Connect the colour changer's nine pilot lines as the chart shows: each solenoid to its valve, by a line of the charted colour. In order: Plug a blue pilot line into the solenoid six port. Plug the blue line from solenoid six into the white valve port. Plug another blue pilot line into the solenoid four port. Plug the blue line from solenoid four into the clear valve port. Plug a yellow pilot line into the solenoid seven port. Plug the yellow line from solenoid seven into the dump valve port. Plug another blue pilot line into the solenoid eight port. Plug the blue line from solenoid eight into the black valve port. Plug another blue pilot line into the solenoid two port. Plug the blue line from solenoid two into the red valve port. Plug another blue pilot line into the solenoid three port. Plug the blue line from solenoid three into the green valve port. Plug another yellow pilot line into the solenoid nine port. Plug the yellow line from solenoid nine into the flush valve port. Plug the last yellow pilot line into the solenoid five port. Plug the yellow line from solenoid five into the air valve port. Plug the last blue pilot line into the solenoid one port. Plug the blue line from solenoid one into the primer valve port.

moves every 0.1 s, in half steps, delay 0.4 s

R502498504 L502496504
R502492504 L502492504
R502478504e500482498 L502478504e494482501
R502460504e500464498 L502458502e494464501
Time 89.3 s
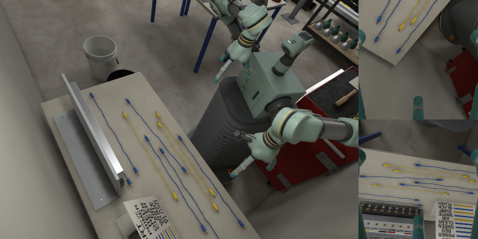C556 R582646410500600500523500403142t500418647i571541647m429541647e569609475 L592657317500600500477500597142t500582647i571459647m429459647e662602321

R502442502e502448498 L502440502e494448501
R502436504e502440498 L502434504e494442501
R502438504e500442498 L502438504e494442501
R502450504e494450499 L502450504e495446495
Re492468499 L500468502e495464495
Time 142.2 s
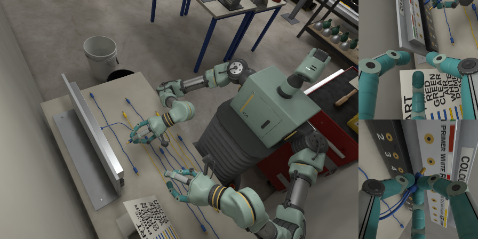C556 R492701351420552469440428535008t500486646i506503644m487508647e527711425 L526661299433559544566522572025t500521646i518490647m482490646e619669260

R450520472504510501500e482472484
R470510482
hold
Rt500503499i502501501m504495498
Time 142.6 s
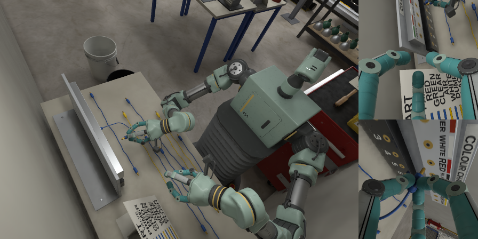C556 R486703353413550493452423543007t500486646i505503643m487508646e534718411 L526661298433559544566522572025t500521646i518490647m482490646e619669260

hold
R502498502
Rm503496498
hold
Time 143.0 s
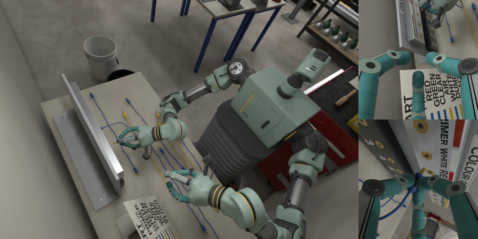C556 R479705349413549498455422544007t500486646i505503643m487508646e532715409 L526661298433559544566521572025t500521646i518490647m482490646e619669260

hold
R502498504
hold
hold
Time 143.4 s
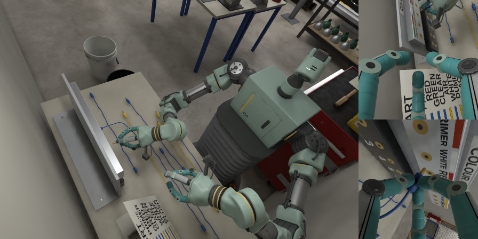C556 R479706349413549498455422544009t500486647i507504644m487507647e532714409 L526661298433559544566522572025t500521646i518490647m482490646e619669260

R500498498502498498500
R497498494505494493500
R497496492508492487500
R495494493510490485500
R495494493508490487500
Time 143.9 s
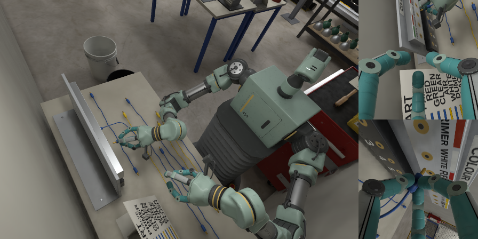C556 R479706349413549497455422544009t500486647i507504644m487508647e532715410 L526661298433559544566522572025t500521646i518490647m482490646e619669260

R497496492507492489500
hold
hold
hold
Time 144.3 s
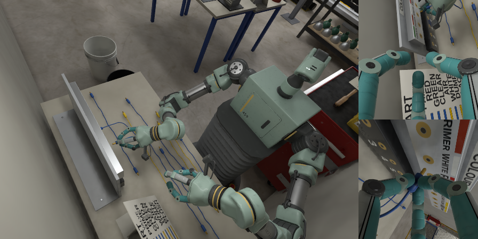C556 R478706348416554496449423539009t500486647i507504644m487508647e532713408 L526661298433559544566522572025t500521646i518490647m482490646e619669260

R500496502
hold
hold
R496496499
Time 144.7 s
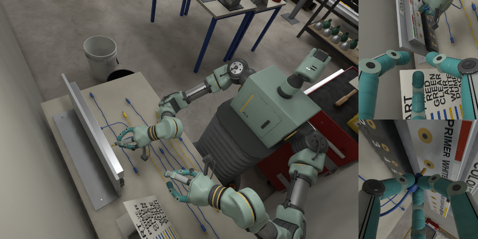C556 R478706347419558495444425535009t500486647i507504644m487508647e531712407 L526661298433559544566522572025t500521646i518490647m482490646e619669260

R489496493
R487496494
R489498495
R492500501t500504498m504497498
hold
R496498502
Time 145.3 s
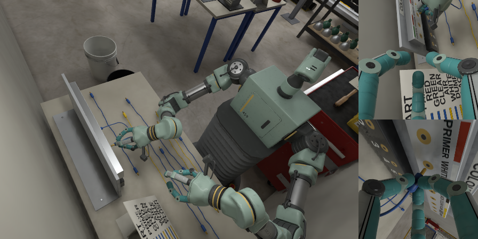C556 R477706346419558495444425535009t500486647i507504644m487508647e531711407 L526661298433559544566522572025t500521646i518490647m482490646e619669260

hold
hold
hold
hold
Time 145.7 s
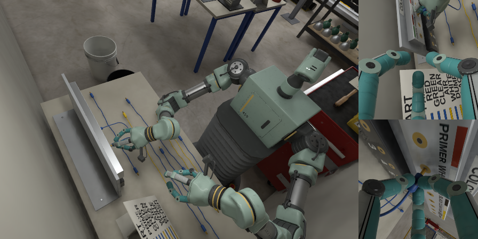C556 R475706346419558495444425535009t500486646i507504644m487508647e530710407 L526661298433559544566521572025t500521646i518490647m482490646e619669260

R500496500
R500496498
R498498496e490486503
R496498497
hold
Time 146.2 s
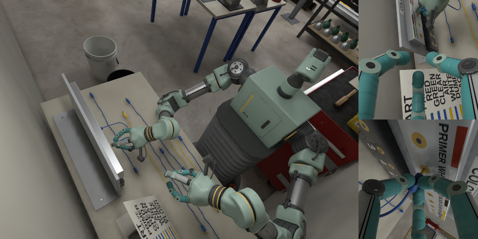C556 R475706345419558495444425535009t500486646i507504644m487508647e529710407 L526661298433559544566522572025t500521646i518490647m482490646e619669260

hold
R498498500
Rm506496497
Rt500504498i499499499
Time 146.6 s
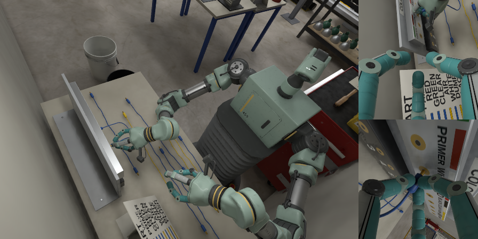C556 R474706345419558495444425535009t500486646i507504644m487508647e529709407 L526661298433559544566522572025t500521646i518490647m482490646e619669260

Rt500505498i498499499m507495496
Rt500502499i499499499m503497498
Rt500499500i501500500m499500500
Rt500498500i502501500m498501500
Rt500497500i504502501m497501500
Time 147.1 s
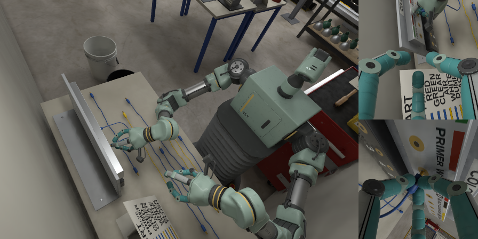C556 R474706345419558495444425535008t500487646i507504644m487508647e528708407 L526661298433559544566522572025t500521646i518490647m482490646e619669260

Rt500496500i505503501m497502500
Rt500493500i509506501m494503500
Ri509506502
Ri508505502m497502500
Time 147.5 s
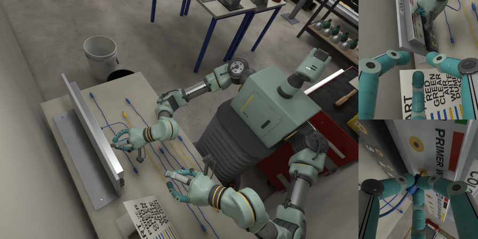C556 R474706344419558495444425535010t500485646i507504644m486509647e528708407 L526661298433559544566521572025t500521646i518490647m482490646e619669260

hold
Ri506503502
R502498504497494504500i506503502
R507502509490486513500i507503502
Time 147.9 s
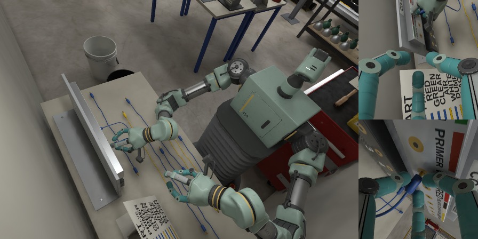C556 R473706344419558495444425535024t500479646i514508645m481511647e528708407 L526661298433559544566522572025t500521646i518490647m482490646e620669260

R512506513484478520500i507503502
R514510516479474525500i506503502
R514510518477472525500i500501500
R514510518475472525500i498499500
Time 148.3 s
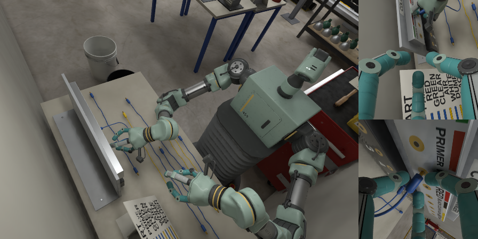C556 R474706345418557494445424535027t500478646i517510646m480512647e528708410 L526661298433559544566522572025t500521646i518490647m482490646e619669260

R514508518475472523500i497499499
R514510516472470522500e499490607
R514506512476474517500e501488587
R511504509
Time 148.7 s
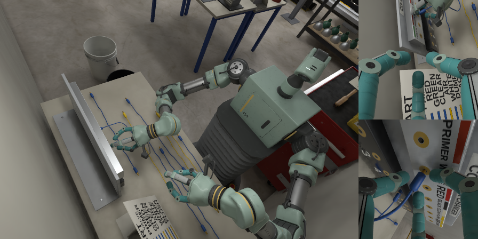C556 R475707346414546479449422536032t500478646i523513648m480512647e526709422 L526661298433559544566521572025t500521646i518490647m482490646e620669260

hold
hold
hold
hold
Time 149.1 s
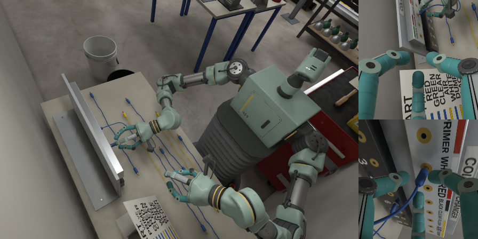C556 R477709348413531461453421540030t500478646i520512647m480512647e526709439 L526661299433559544566522572025t500521646i518490647m482490646e619669260

R502494500t500503501i496498500m504497500
Rt500504501i496497500
R502492500i496497500m504497500
Rt500505500i495497500m505497500
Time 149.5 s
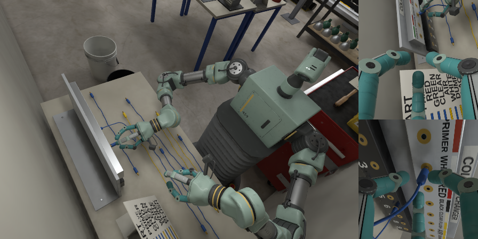C556 R477709348414528457453422541030t500478646i520512647m480512647e526708442 L526661298433559544566522572025t500521646i518490647m482490646e619669260

Rt500506500i495497500m505497500
Rt500506500i495497500m505497500
R502496502t500506500i495497500m505497500
R502494502t500506500i495497500m505497500
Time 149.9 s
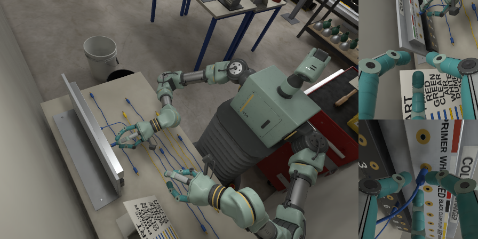C556 R477709348414528457453422541022t500481647i517509647m484509647e526708442 L526661299433559544566522572025t500521646i518490647m482490646e619669260

R502492500t500506500i495497500m505497500
R500492498t500506499i499499499m504498499
R498492496t500505498i494497497m506497497
R493494495t500508496i490494495m511494495
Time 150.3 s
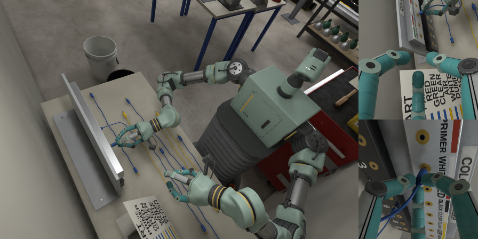C556 R477709348414528457453422541009t500488647i511506647m489506647e526708442 L526661299433559544566522572025t500521646i518490647m482490646e619669260

R491496493m510494494
R489498491i492496496
R487498492
R483498490
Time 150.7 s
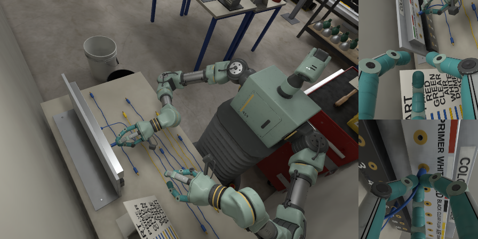C556 R477708348414528457453422541004t500492647i509505647m491506648e526708442 L526661299433559544566522572025t500521646i518490647m482490646e619669260

R480498488
R478498489
R483498490
R485498494
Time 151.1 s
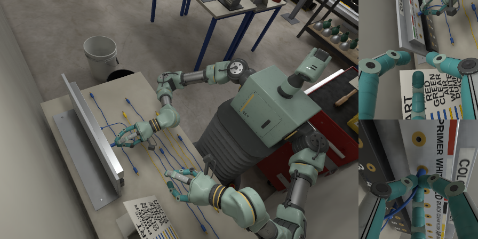C556 R476708347415528457453422541002t500491647i507504646m491505647e526708441 L526661299433559544566522572025t500521646i518490647m482490646e619669260

R489498495
R496498499
R498498502
R502498504
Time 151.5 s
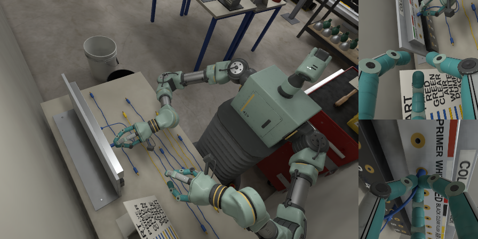C556 R475708347415529456453422541002t500491647i507504646m490505647e526707440 L526661299433559544566522572025t500521646i518490647m482490646e619669260

hold
hold
hold
hold
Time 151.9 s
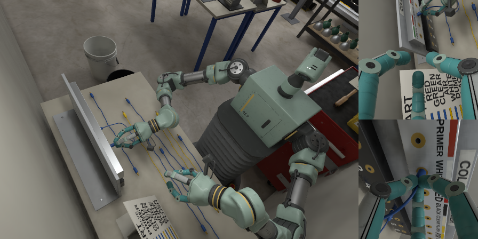C556 R476708347415528456453422541003t500491647i507504646m491505647e526708440 L526661299433559544566521572025t500521646i518490647m482490646e619669260

R500496502t500503498i497499498m505497497
R515490508t500494499i505503500m497502499e498496502
R534480518t500489499i510506500m492505499e499498508
R560462531500498498500t500488500i511507501m491506500e502498516
R577450539501494494500i508505501e500496520
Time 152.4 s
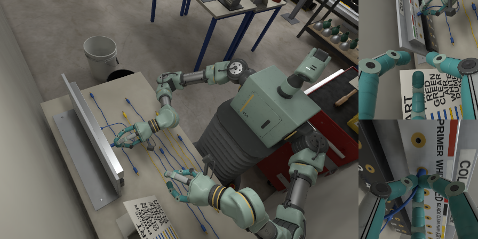C556 R476708347415528456453422541003t500491647i507504646m491505647e526708441 L526661299433559544566522572025t500521646i518490647m482490646e619669260

R573448535504484485500t500497500e492476529
R558458525509476477500
R542472517512468468500
R532486512514464466500
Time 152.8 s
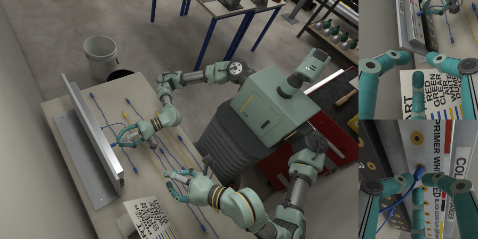C556 R479706349415529456453422541018t500482646i514508646m485508646e526708442 L525661298433559544566521572025t500521646i518490647m482490646e619669260

R525498509514462466500
R521508505516462466500
R516516500518462468500
R512522499518460470500
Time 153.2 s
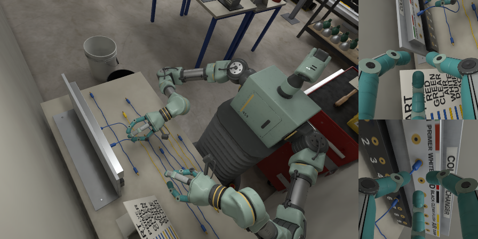C556 R490699353425541448439427531026t500479646i518511647m482511647e523700449 L526661299433559544566522572025t500521646i518490647m482490646e619669260

R507528495519458473500
R503532496517456476500
R499534494513454478500
R494536497512452480500
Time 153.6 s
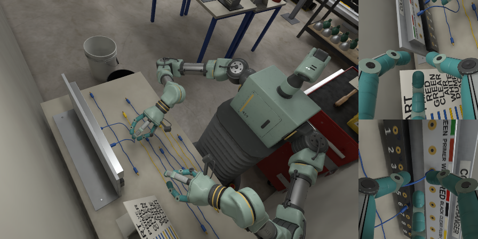C556 R493701354444556439424437513026t500479646i518511647m482511647e522693455 L526661299433559544566522572025t500521646i518490647m482490646e619669260

R491536495506450483500
R487538496502450486500
R487540494499450488500
R487540494495450489500
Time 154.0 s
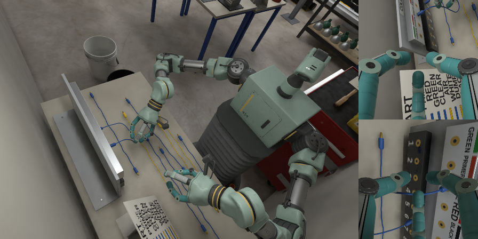C556 R495707353467569435415448488026t500479646i518511647m482511647e521689457 L526661299433559544566522572025t500521646i518490647m482490646e619669260

R487540494490450487500
R489540493486450486500
R487546494486450484500
R487552492486454484500
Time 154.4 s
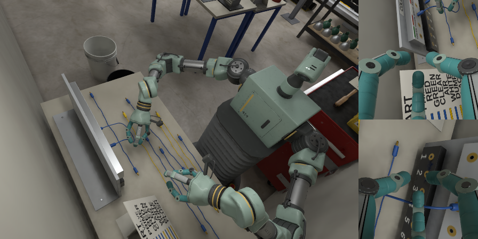C556 R493713352492572432418457464026t500479646i518511647m482511647e521689457 L526661299433559544566522572025t500521646i518490647m482490646e619669260

R489572489488466487500
R490590485493478493500
R496592486
R501576490
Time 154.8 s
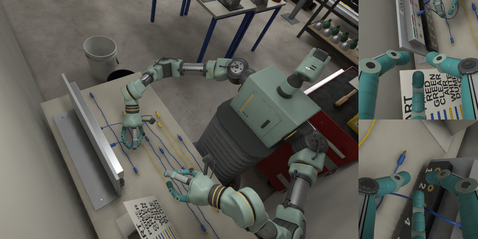C556 R491720351517568429427460445026t500479646i518511647m482511647e520693451 L526661299433559544566522572025t500521646i518490647m482490646e619669260

R503546494
hold
R502506500
hold
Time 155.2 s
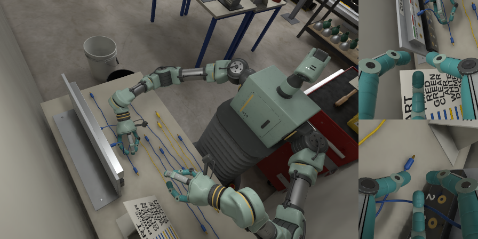C556 R490733349532563429434461436026t500479646i518511647m482511647e521699441 L526661299433559544566522572025t500521646i518490647m482490646e619669260

hold
hold
hold
R504496500
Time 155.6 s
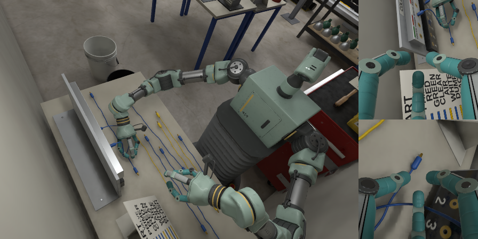C556 R490739348532563429434461435026t500479646i518511647m482511647e522702439 L526661299433559544566522572025t500521646i518490647m482490646e619669260

R504494500
hold
R502496500
R502496500
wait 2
R510502483
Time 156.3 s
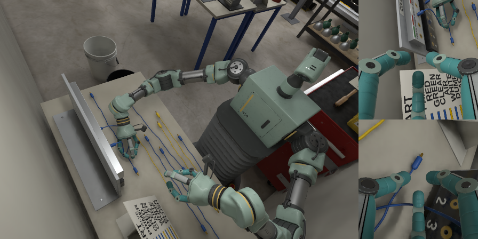C556 R490739348532563429434461435026t500479646i518511647m482511647e522702439 L526661299433559544566522572025t500521646i518490647m482490646e619669260

R516508466
R526520446500502500500
R529532438
R529542442m500499500
R525546455
R518542470
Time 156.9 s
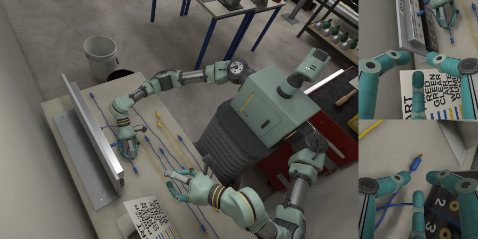C556 R490740346532563429434461435026t500479646i518511647m482511647e522702437 L526661299433559544566522572025t500521646i518490647m482490646e619669260

R512534480m500500499
R507520491
hold
R504504500500502500500
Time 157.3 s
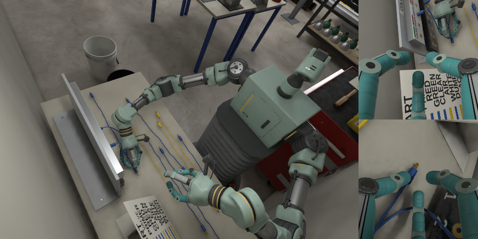C556 R494746337532563429434461436026t500479646i518511647m482511647e524706431 L526661299433559544566522572025t500521646i518490647m482490646e619669260

Rt500498501m500500501
hold
R502502502500500500500
R502504502t500503501i495497500m504497500
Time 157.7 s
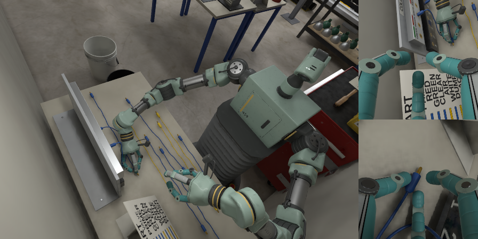C556 R495750334532563429434461436025t500480646i518511647m482510646e525708428 L526661299433559544566522572025t500521646i518490647m482490646e619669260

R505506505
R505508505t500503501m504497500
Rt500503501i496497500m504497500
Rt500502499i495497498m504497498
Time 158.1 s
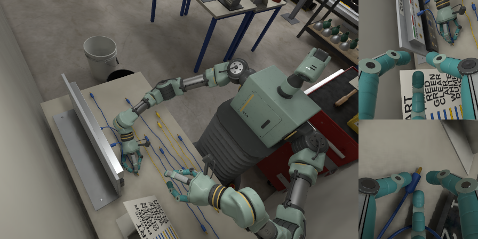C556 R495750334531563429433461437024t500481646i518511647m483510647e525708428 L526661299433559544566522572025t500521646i518490647m482490646e619669260

Rt500505498i492496496m508494496
R502498502t500505498i493496496
R502486502
R502468504
